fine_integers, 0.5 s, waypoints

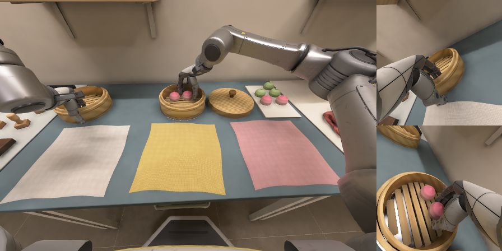R 636 2 840, 0 0 -100, 70 72 0, 53, tips 13 16 134, 25 86 135, 7 86 135, -11 43 71. L 502 406 841, 19 10 -98, -86 -47 -22, 55, tips 13 -15 134, 25 -86 135, 7 -87 135, -11 -87 131. Base. Head 0 46. Camera 135 1 1154, 69 0 -72, 0 -100 0
63610,205,83962,11814,29077,-20,5341,1291,1614,13427,2537,8550,13527,732,8601,13547,-1059,4345,7113,50153,40607,84127,-25390,15013,-1655,5460,1281,-1544,13402,2477,-8587,13549,699,-8661,13516,-1103,-8707,13100,0,0,0,-1,8004

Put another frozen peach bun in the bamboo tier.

63472,137,87555,11937,29033,-38,5368,1284,1619,13431,2535,8571,13528,728,8611,13545,-1061,4362,7118,50147,40628,84123,-25383,15009,-1653,5462,1272,-1462,13407,2475,-8589,13550,697,-8665,13512,-1105,-8719,13098,1,0,0,-1,8000
